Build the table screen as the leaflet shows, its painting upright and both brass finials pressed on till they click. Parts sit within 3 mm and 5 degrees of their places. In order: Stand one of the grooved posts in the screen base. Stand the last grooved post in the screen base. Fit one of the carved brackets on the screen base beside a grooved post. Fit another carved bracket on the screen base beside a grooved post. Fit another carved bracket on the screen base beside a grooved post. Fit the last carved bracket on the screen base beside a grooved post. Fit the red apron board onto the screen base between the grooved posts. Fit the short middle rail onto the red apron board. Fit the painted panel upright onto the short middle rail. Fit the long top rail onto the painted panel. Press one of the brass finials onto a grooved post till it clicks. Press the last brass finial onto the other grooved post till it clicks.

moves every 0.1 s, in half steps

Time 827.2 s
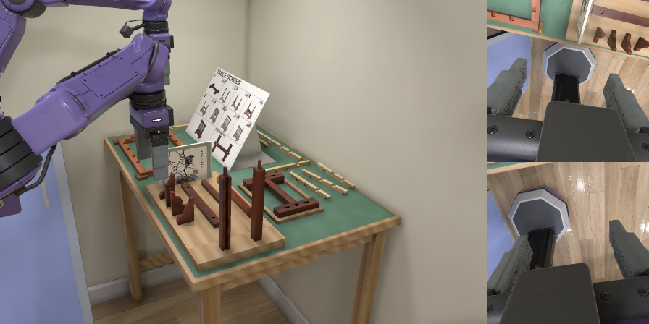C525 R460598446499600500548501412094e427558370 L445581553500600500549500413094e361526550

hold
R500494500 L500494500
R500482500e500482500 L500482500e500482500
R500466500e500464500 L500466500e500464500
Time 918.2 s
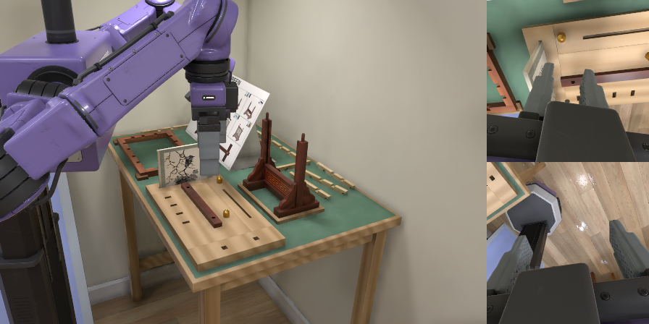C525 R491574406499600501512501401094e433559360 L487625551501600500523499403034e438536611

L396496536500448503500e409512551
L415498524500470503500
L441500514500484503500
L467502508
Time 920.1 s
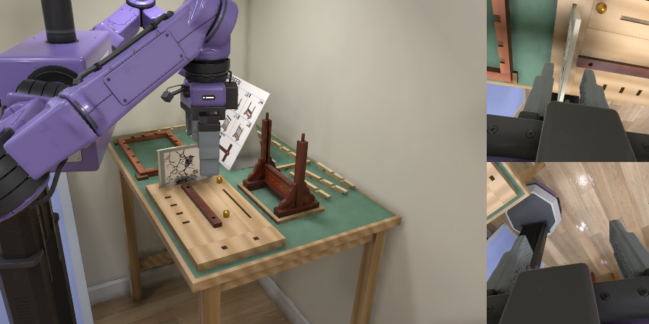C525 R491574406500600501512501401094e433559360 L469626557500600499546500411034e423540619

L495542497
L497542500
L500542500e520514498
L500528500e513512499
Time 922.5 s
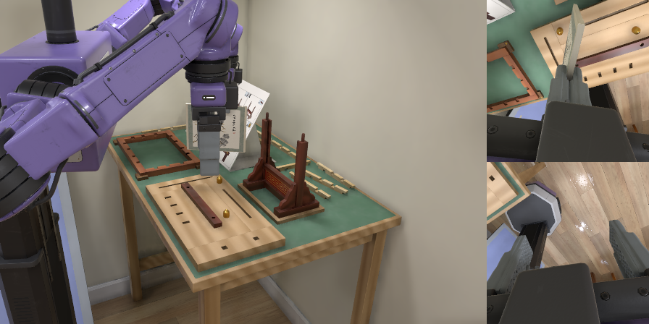C525 R491574406500600501512501401094e433559360 L495600547499600500488500401005e437528607

L591424468499578498500e557492453
L592422465499578498500e557494447
L589420465500578497500e558496441
L587418466502576499500e557498437
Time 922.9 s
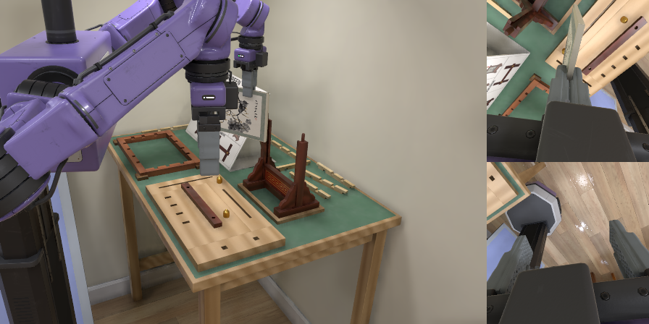C525 R491574406500600501512501401094e433559360 L510587542499600500447499415005e448527597

L587420469502574499500
L591428471500570500500
L592444475499558498500
L591464479499538498500
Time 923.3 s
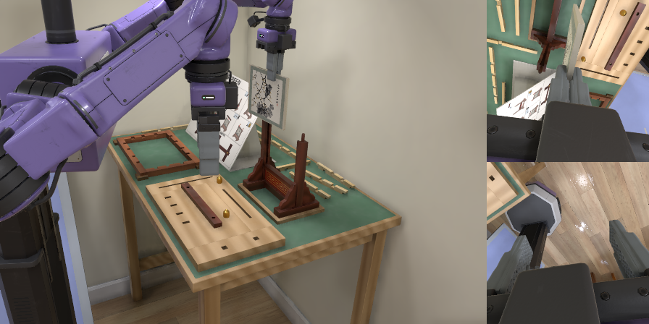C525 R491574406500600501512501401094e433559360 L528573536498600500414499448005e458527584

L578482485500520497500
L559498491
L536504495
L518504500
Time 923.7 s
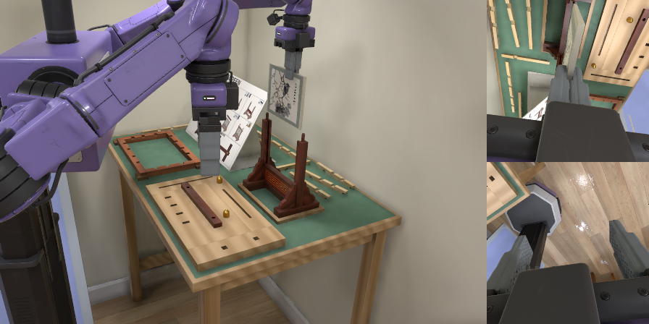C525 R492574406500600501512501401094e433559360 L538572534499600500411499454005e465530572

hold
hold
hold
hold
L500502503
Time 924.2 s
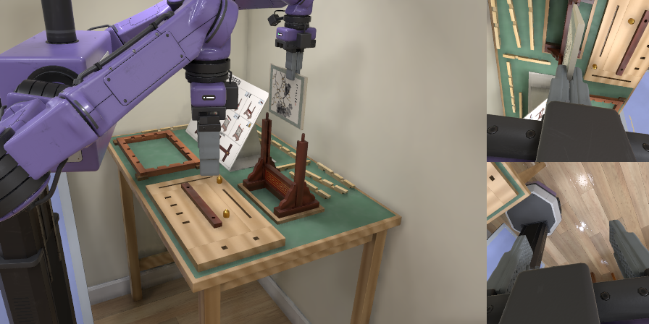C525 R491574406500600501512501401094e433559360 L539573534500600500412500453005e465531571

L500508503e504510507
L500520503
L501530502
L501534502
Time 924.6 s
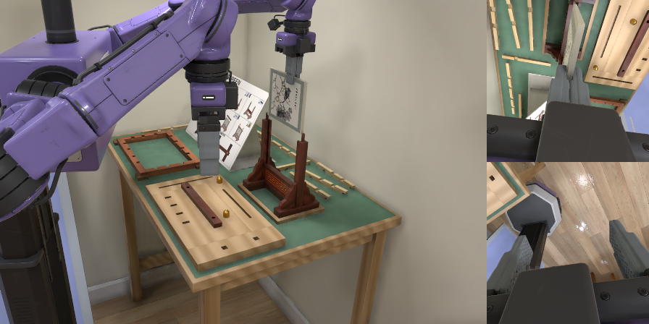C525 R491574406500600501512501401094e433559360 L539577534500600500412500453005e466533573

L502532499
L500524500
L498518501
hold
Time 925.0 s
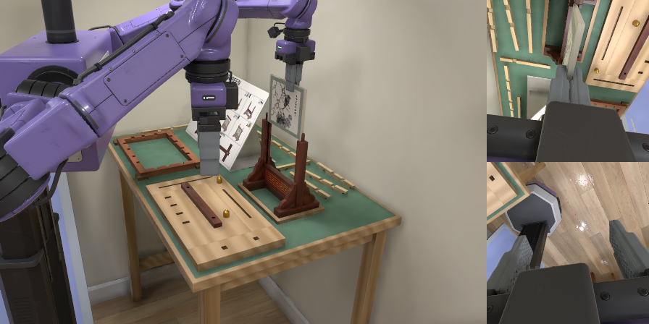C525 R491574406500600501512501401094e433559360 L539581534500600501412500453005e466534574

hold
hold
hold
L499520498
L499542498
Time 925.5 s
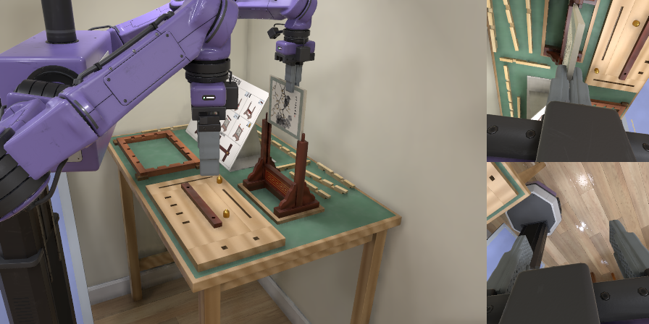C525 R491574406500600501512501401094e433559360 L539582534500600500412500453005e466535575

L498570501
L500586500e509538519
L500602500e511546519
L500606500e510548515
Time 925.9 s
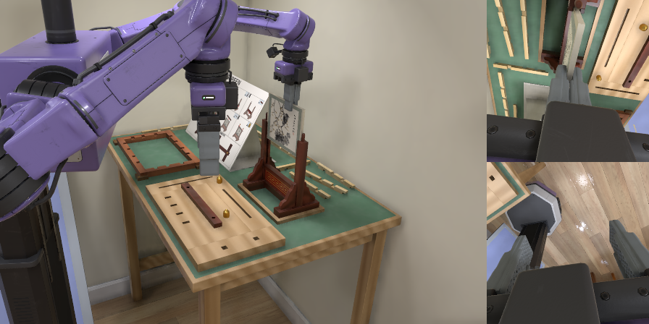C525 R491574406500600501512501401094e433559360 L539597534499600500412500453005e467541577

L500598500e509542511
L497584500e507534508
L497562500e505528506
L498544501
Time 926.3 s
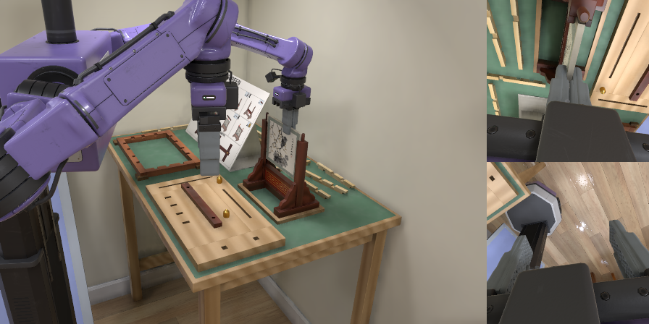C525 R492574406500600501512501401094e433559360 L539613534499600501412500453005e469547579

L498528501
L500518503
hold
hold
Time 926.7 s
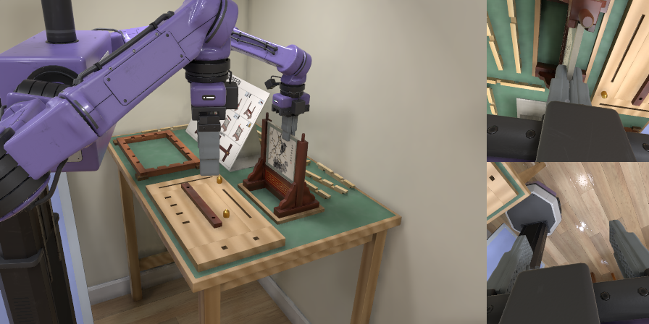C525 R491574406500600501512501401094e433559360 L539617535500600500412500453005e469549579

L500502500500500500537
hold
hold
hold
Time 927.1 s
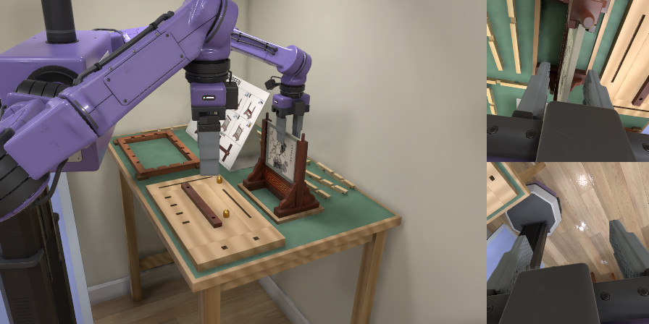C525 R491574406499600501512501401094e433559360 L539617535500600500412500453042e469549579

L500496500
L498480501
L497462500
L490456498
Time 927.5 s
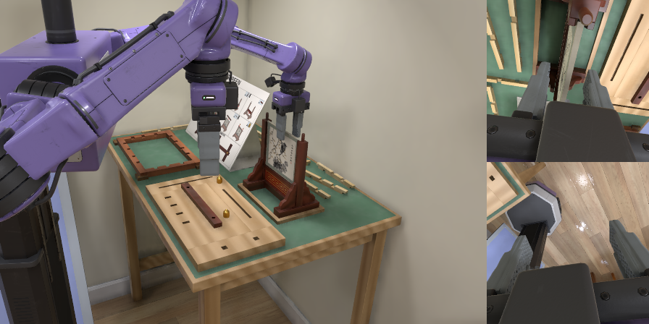C525 R491574406500600501512501401094e433559360 L539614535500600500412500453042e469548579

L481462490
L459478480
L437494470e484482527
L419518465e482488531
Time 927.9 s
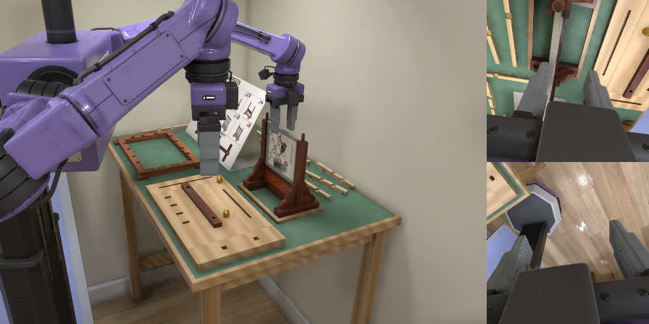C525 R491574406499600501512501401094e433559360 L532609531500600500412500453042e466543582

L408540461e485498532
L408562458e490504522
L411574459e498514515
L414580456e502518506
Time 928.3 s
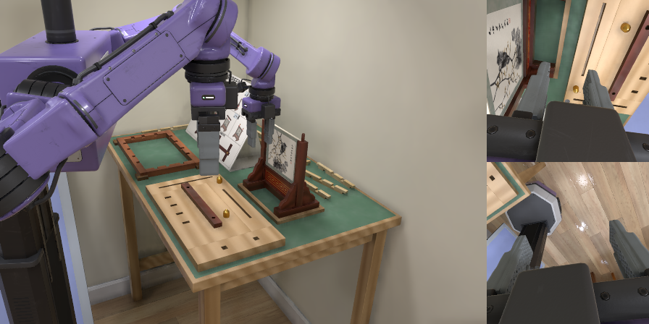C525 R491574406500600501512501401094e433559360 L516619524500600501412501453042e464544587

L415580457e506520500
L415580457e509522495
L416578459e511522491
L416578459e514526485
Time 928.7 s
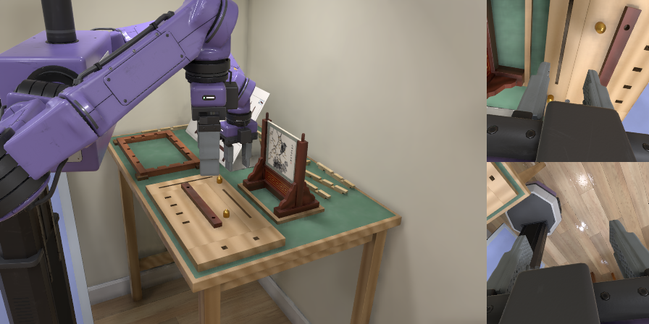C525 R491574406499600501512501401094e433559360 L501633517500600501412500453042e466547586

L418578460e517528477
L423572464e517528477
L429562467
L444548475
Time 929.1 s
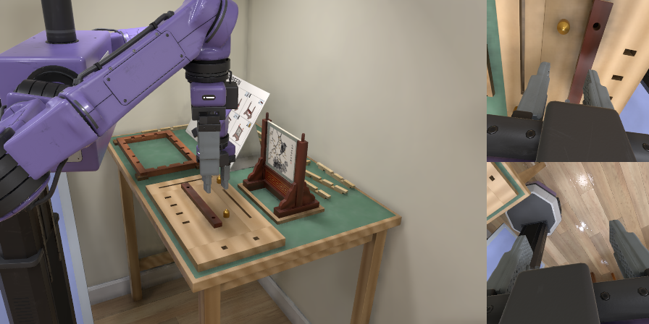C525 R491574406500600501512501401094e433559360 L487647510500600501412500453042e469552581

L460532482
L479518492
hold
hold
